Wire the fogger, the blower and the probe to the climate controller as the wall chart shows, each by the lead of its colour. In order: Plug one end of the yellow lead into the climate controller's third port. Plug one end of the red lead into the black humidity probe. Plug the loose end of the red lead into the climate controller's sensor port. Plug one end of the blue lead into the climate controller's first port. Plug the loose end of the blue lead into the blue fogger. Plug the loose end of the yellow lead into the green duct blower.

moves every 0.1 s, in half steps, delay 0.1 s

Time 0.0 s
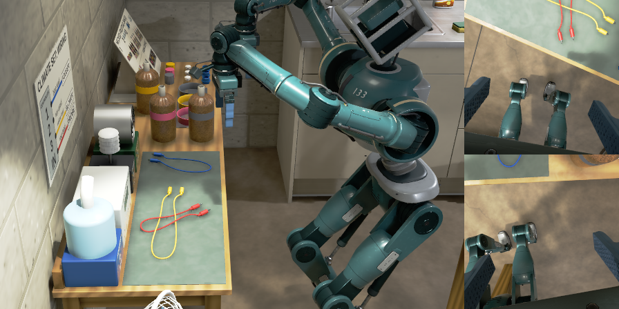C530 R513711741497600500477499597110e564660797 L498700640500600499478501598110e556673603

hold
B501501499
B504505498
B509510496
B513515494
B517520491
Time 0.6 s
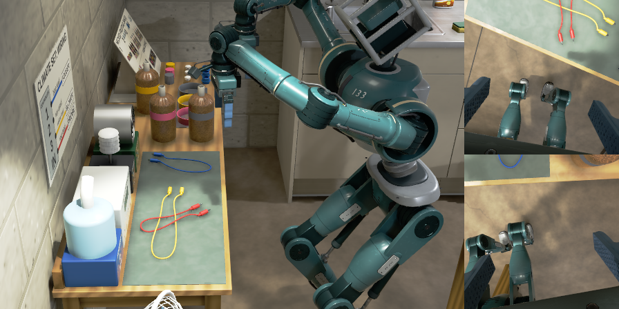C530 R512711739497600500478500597110e563660794 L496700638500600499479501598110e553673599

B521525489
B525528488
B528531486
B530534485
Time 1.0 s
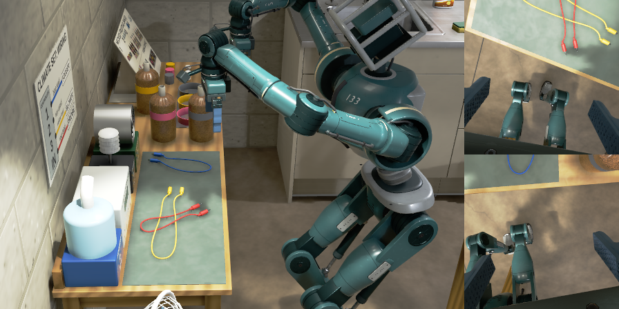C530 R507711730497600500481499598110e559660782 L488700630500600499482501598110e543673588

B532536484
B533537484
B533538483
B533539483
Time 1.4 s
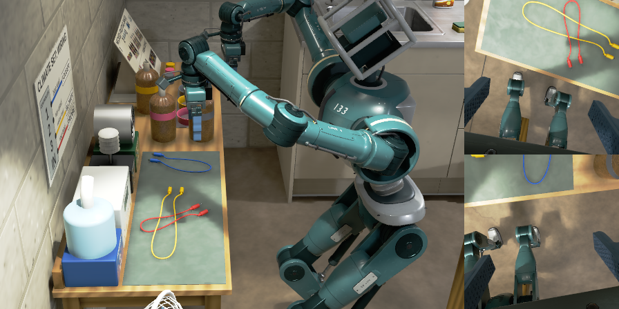C530 R499711717497600500485499599110e554660767 L475700618500600499486501599110e528673574

B533538483
B532536484
B530534485
B528532486
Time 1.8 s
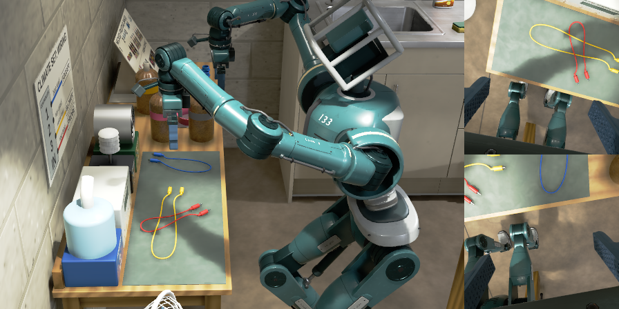C530 R491711705497600500490499599110e548660752 L462700607500600499491501600110e513673561

B525529488
B522525489
B518520491
B514516493
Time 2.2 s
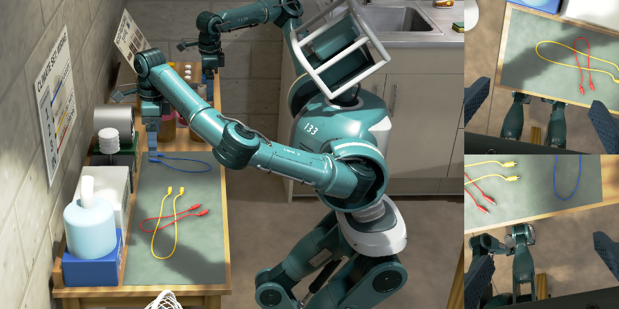C530 R484711696497600500493499600110e544660742 L452700599500600499495501600110e502673552

B509511495
B505506497
hold
hold
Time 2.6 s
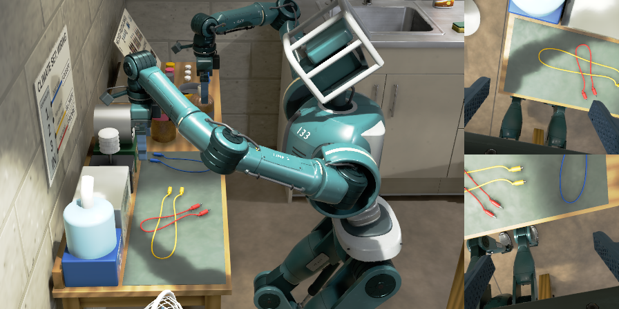C530 R482711693497600500495499600110e542660739 L449700596500600499496501600110e499673549

hold
hold
hold
R512496520500506502460 L508510484500498502460e509498472
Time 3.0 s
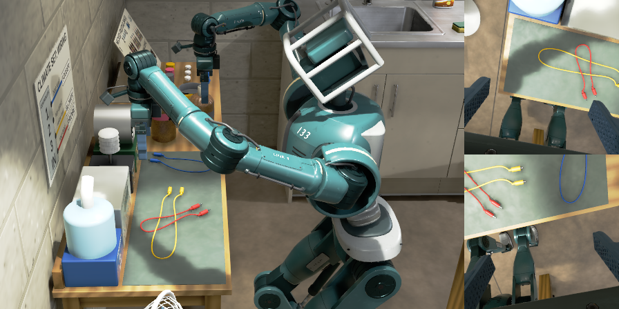C530 R482711693497600500495499600110e542660739 L449700597499600499496501600110e499673549

R527492541500512504460 L519522464500494506460e521492439
R546488567500520508460 L531534441500492508460e536488411
R556490583500526510460 L538540427498490510460e544498401
R550510589502532512460 L538546419498488510460e546514399
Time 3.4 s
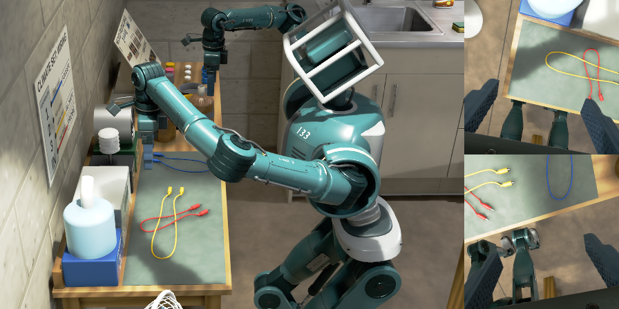C530 R490709705491600501508500600082e553671748 L454706586494600498491501600083e505672533

R538534587504534512460 L536546419498488510460
R524540567504528510460 L528538435500492508460
R509530536502516506466 L517522462500494504465
R500520514502510502500 L510510480
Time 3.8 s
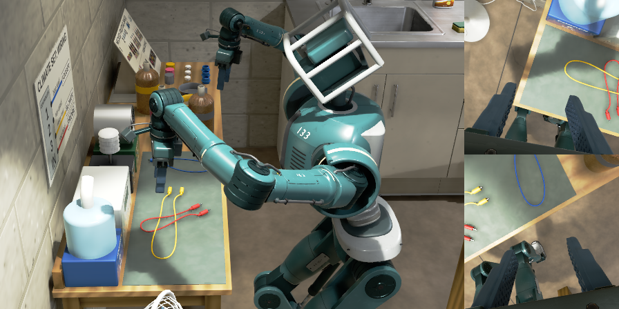C530 R495715719484599504526500597046e556697756 L460714573488599498484501599047e513676518

R492514498504502502500e508488500 L506508486498498502500
R490512492506498502500e536430493 L506508488
R498514504504504502500e572390482 L506506486500498502500
R506520518498510502500e574416480 L506506486
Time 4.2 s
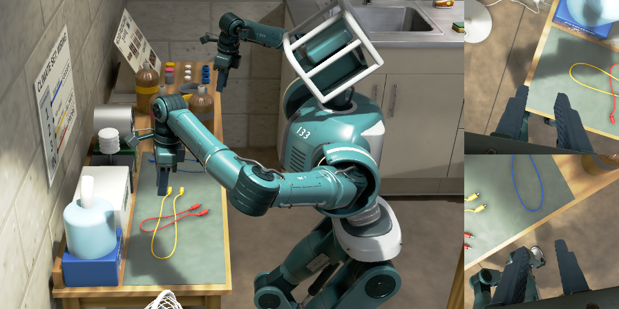C530 R493719719484598507528497596030e562686754 L462715570487599497483501599030e515677515

R504518520496510504500e546466489 L506508488500498502500
R498516512498506504500 L506508490
R496516506502506502500 L506508488498498502500
R498516506502506502500 L506508486
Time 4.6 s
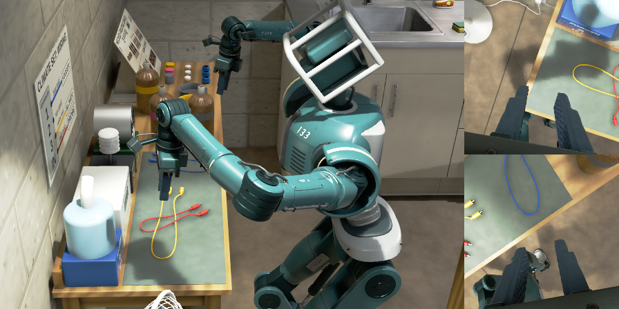C530 R494722722482598507534499594030e569682753 L463717568485599496482501598030e517678513

R498516506 L506508486500498502500
R498514506500504504500 L506508488500498502500
R498516506502506504500 L506506486
R496516506502506502500 L508508486500498502500
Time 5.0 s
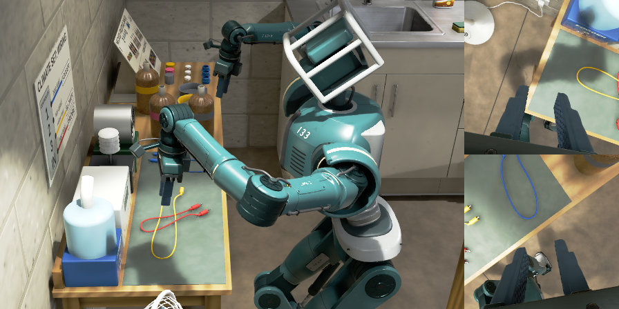C530 R493726723480598509537499593030e571682753 L464719565484599496480501598030e519679510

R486546504502516506500e494516504 L519520464498494504500
R472586501506532512500 L534536431498490508500
R464590487508538514500 L538538425498490510500
R463564471506534510500 L529530443498492508500
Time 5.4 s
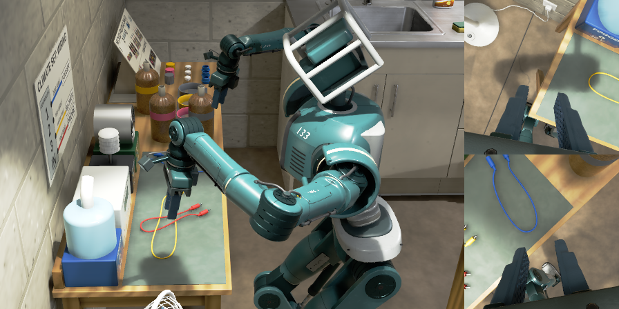C530 R488739723476596517554499584030e566686754 L470724553479598494475501597030e529685501

R463546463504530508500 L519524462498494504500
R463542461504530508500e398662498 L515520466498494504500e536510479
R461540451506534508500e385662473 L515516470498496504500
R452536437508536508500e375618451 L513512474498498504500
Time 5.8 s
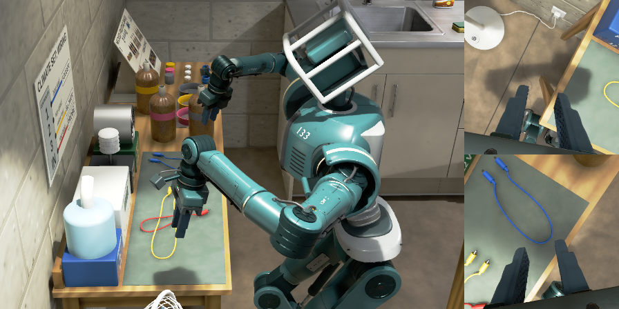C530 R480748715476594525571500570030e545715754 L474729546476597492471501596030e537688496

R450536429508538506500e383562449 L510512480498498502500
R452534431508536506500e395514451 L506508488
R456532437508534506500e409488454
R454536433508536504500e407482444
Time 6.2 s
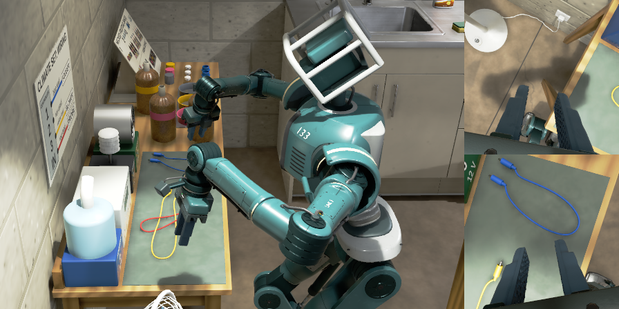C530 R470756702480591537587499549030e523722743 L475730543475596491470501595030e539689494

R446544421508542504500e396478425
R440552411510548504500e392482405
R440558407512550504500e399486390
R446566417510546502500e417488392
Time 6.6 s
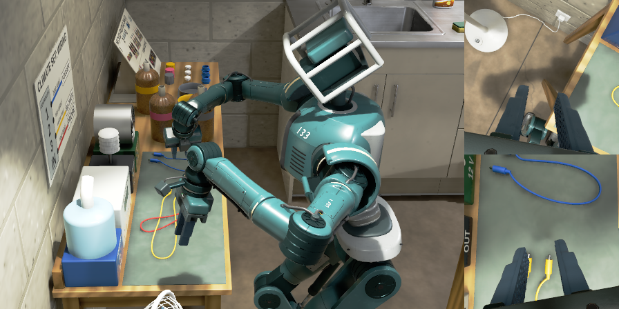C530 R458766685492587548598499518030e501718725 L475730543475596491470502595030e539689494

R460574439508536502500e444488413
R477574465504524502500e466498439
R492562484500514502500e485498470
R500544496498506500500e494498488
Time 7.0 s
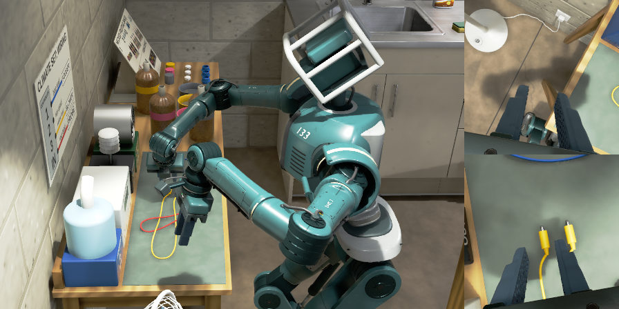C530 R452780677502585553600499498030e493717710 L475730543475596491470502595030e539689494

R500522500e498494498
Re500498500
R500500500500500500500
hold
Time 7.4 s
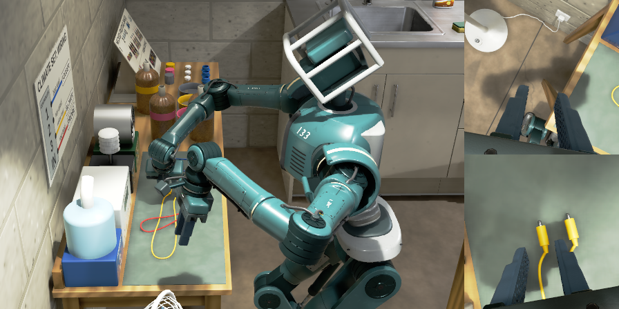C530 R452782677502585553600499497030e492716710 L475730543475596491470501595030e539689494

hold
R502510506500498500496
R502520510
R502530516
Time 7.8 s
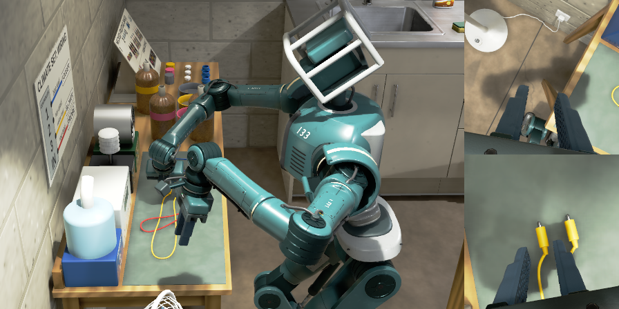C530 R452784678502585553600499498026e493717711 L475730543475596491470501595030e539689494

R500530518
R500528518498498500500
R500520514
R502512508
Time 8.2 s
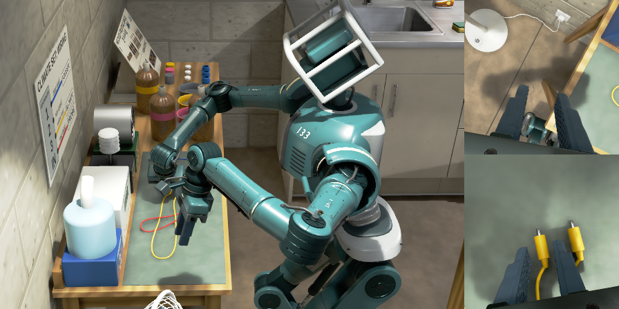C530 R452790681501585552600499499026e494719713 L475730543475596491470501595030e539689494

hold
hold
R500500500500500500474
hold
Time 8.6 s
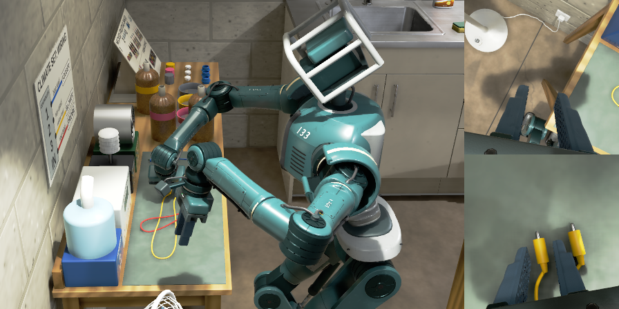C530 R453790681501585552600499499025e494719713 L475730543475596491470501595030e539689494

hold
hold
hold
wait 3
R498478498500496500500
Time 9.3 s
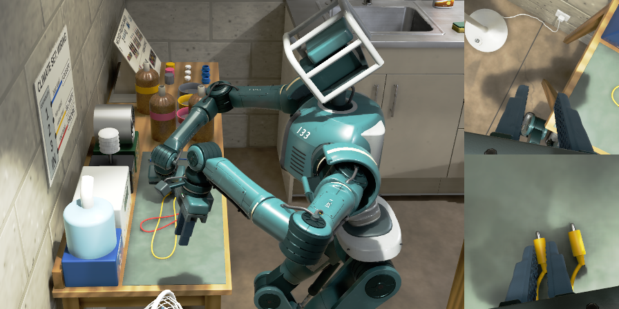C530 R453790681501585552600499499011e494719713 L475730543475596491470501595030e539689494

R498452498500492500500
R498422494500486500500
R498408488500476500500e498436512
R491416472502458500500e494432502
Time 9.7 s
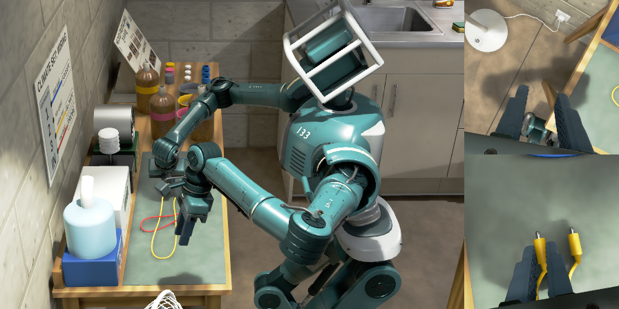C530 R452779680497585552600500507011e494711715 L475730543475596491470502595030e539689494

R487438458502444500500
R485468448500438498500
R485486444500436500500
R487500440500436500500
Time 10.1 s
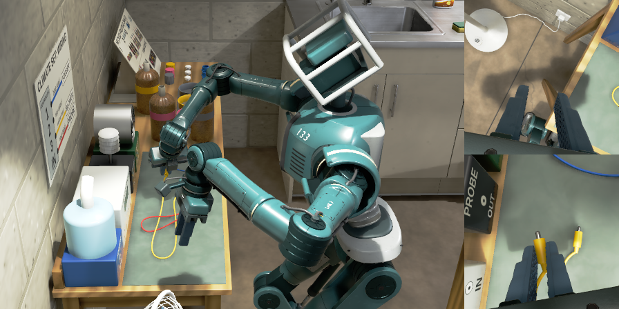C530 R449768671477585547589499545011e493704714 L475730543475596491470502595030e539690494

R488504438500436500500
R486504438500436500500
R489504440498436500500
R488506438498436500500e498508500
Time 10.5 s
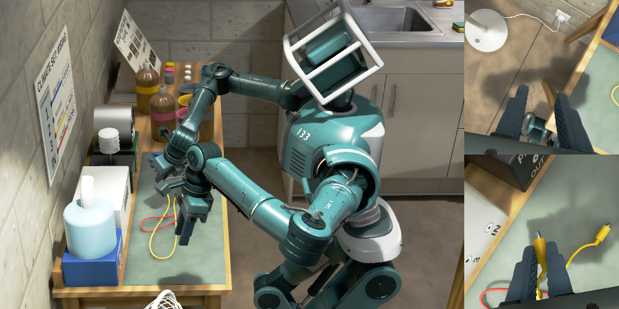C530 R447768657458585532560499580011e492703712 L475730543475596491470502595030e539690494

R488508438500436500500e498510500
R482518438500436500500
R477528443500440500500
R463542455498452500500
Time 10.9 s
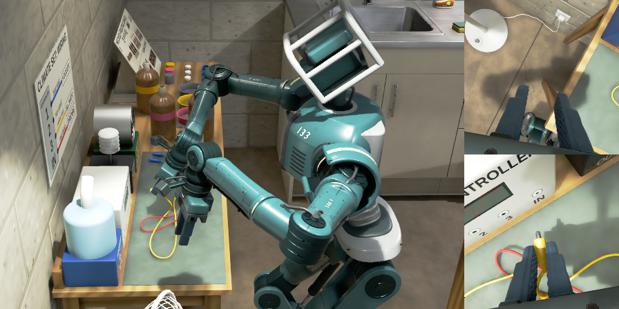C530 R444771644448585510518499598011e492705711 L475730543475596491470502595030e539689494

R455554469498464500500
R460550483500478500500
R472538495
R484518498
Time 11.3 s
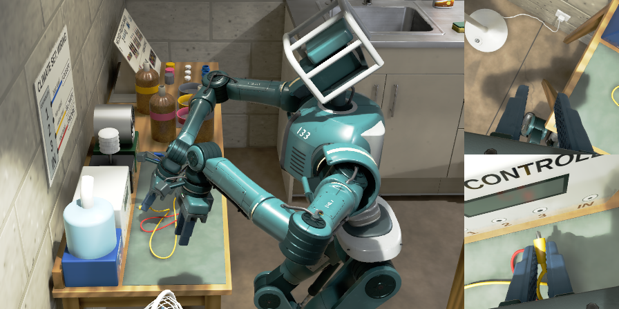C530 R437781638448585498495499600011e491710708 L475730543475596491470502595030e539689494

hold
hold
hold
R500500502
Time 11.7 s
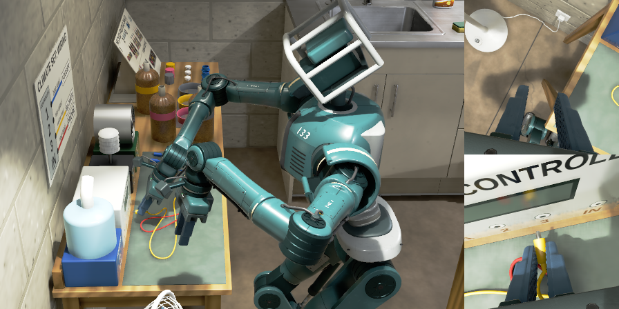C530 R435782638448585498495499600011e491711707 L475730543475596491470501595030e539689494

hold
R500500502
hold
R500500502
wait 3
R498498502500498498500
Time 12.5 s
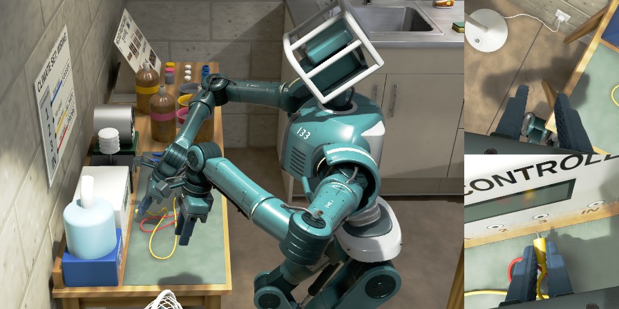C530 R435782638448585498495499600011e491711708 L475730543475596491470502595030e539689494

R496496504
R494494506498500496500
R492496506498500496500
R492496508500500496500
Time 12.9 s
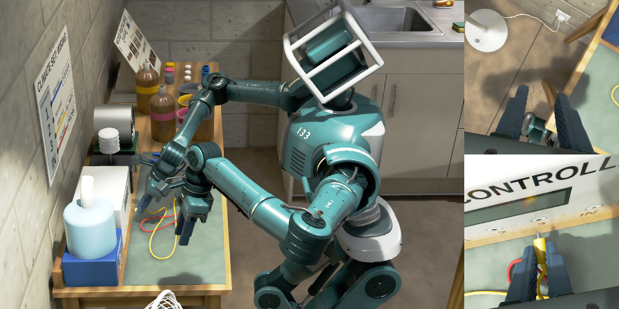C530 R434781639450586497494500600011e491710709 L475730543475596491470501595030e539689494

R492496504
R490498502
R488500498
R488500498
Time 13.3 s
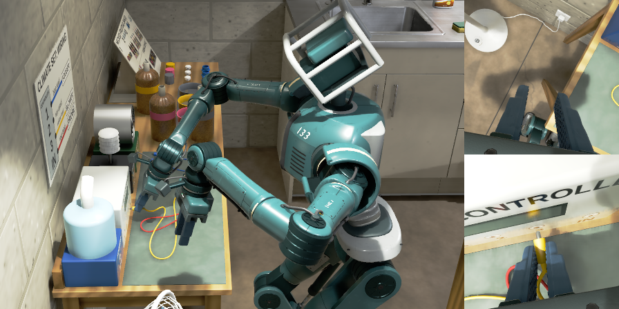C530 R432781640450587498495500600011e491710708 L475730543475596491470502595030e539689494

R488500498
R488498498
R486500498
R484500498
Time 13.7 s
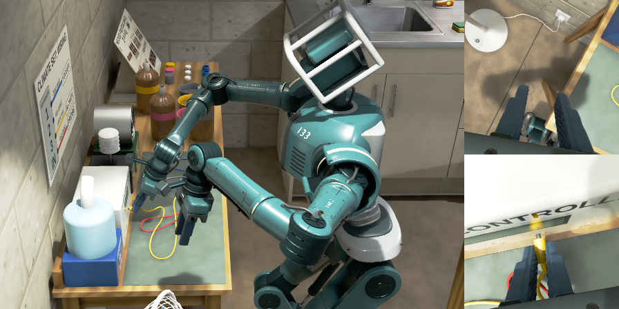C530 R431781640451587498495499600011e490710707 L475730543475596491470502595030e539689494

R482500498
R480500498
R478500499
R498502500500500500500
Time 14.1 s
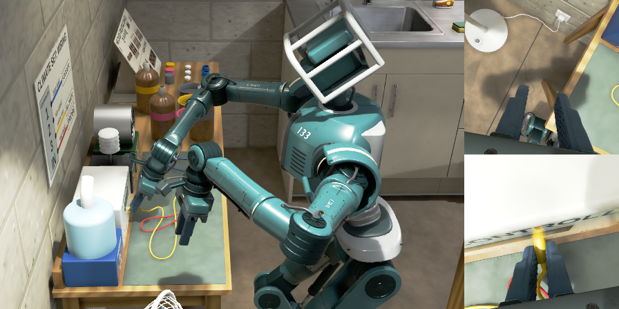C530 R430781640452588498495499600011e490710706 L475730543475596491470501595030e539689494

R498500500500500502500
hold
hold
hold
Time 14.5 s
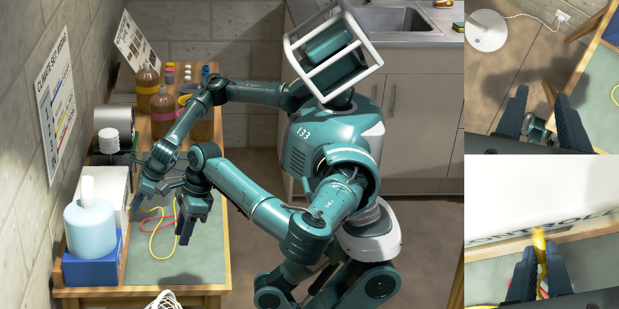C530 R430781640452587498495499600011e490710706 L475730543475596491470501595030e539689494

hold
R500498500498500502500
R502498500
hold
hold
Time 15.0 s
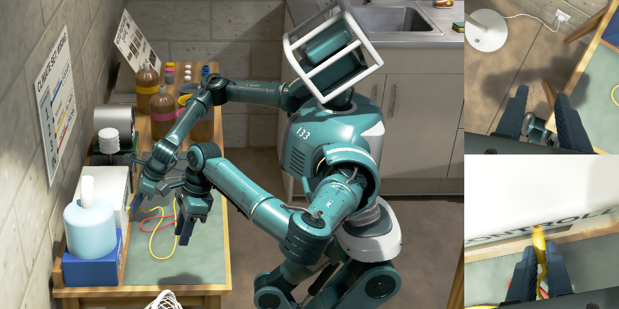C530 R430781640451587497495500600011e490710707 L475730543475596491470502595030e539689494

R500498500500500500519
R498496500
R498496500
R500492500
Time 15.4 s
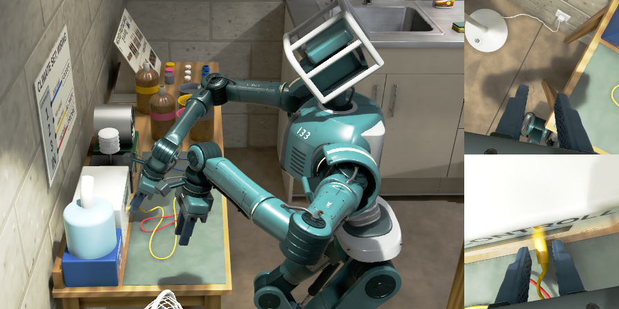C530 R429780640451587497495500600030e490710707 L475730543475596491470501595030e539689494

R510476502500502500500
R520458504500508500500
R532444509500524500500
R540440513500540500500
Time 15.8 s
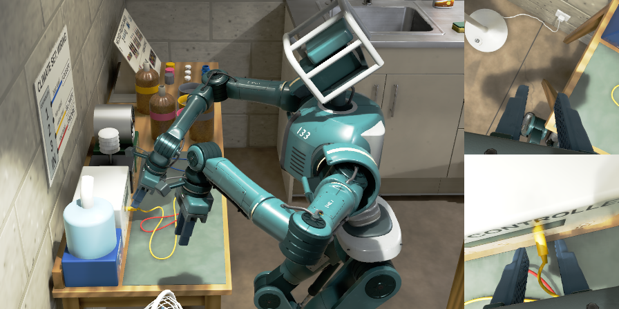C530 R433773640451587501502500600030e491706708 L475730543475596491470502595030e539689494

R542452517500552500500
R540474519502560500500
R536492519502564500500
R534500517502564500500
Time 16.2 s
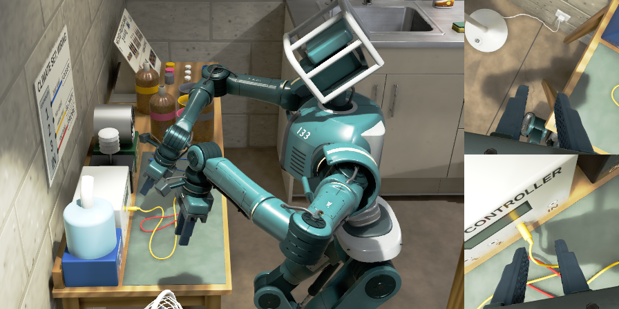C530 R441766645455587521542500591030e490703706 L475730543475596491470502595030e539689494

R534502517500564500500
R536500517500564500500
R536502517502566500500
R536504515502564500500e491498476
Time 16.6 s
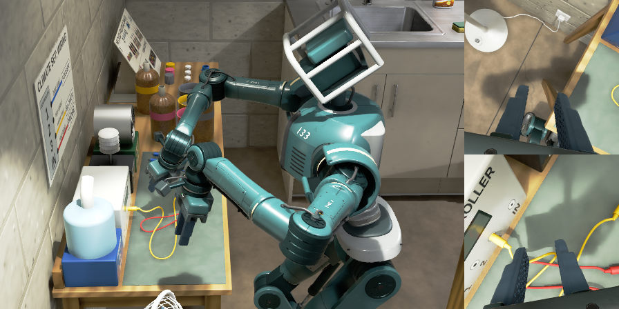C530 R448766649469587539578500563030e488705700 L475730543475596491470502595030e539689494

R536504515502564500500e493474476 Le502496500
R536502517502564500500e495454474
R538502515502564500500e497460478
R540502513500564500500e500468486
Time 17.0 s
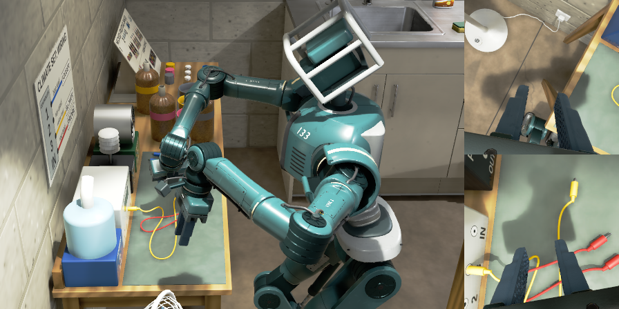C530 R455767653490586550598499521030e487698695 L475730543475596491470501595030e539689494

R540502513500564500500e500484494
R536502513500564500500e502486502
R536504513502564500500e502490504
R536506511502564500500e502500510
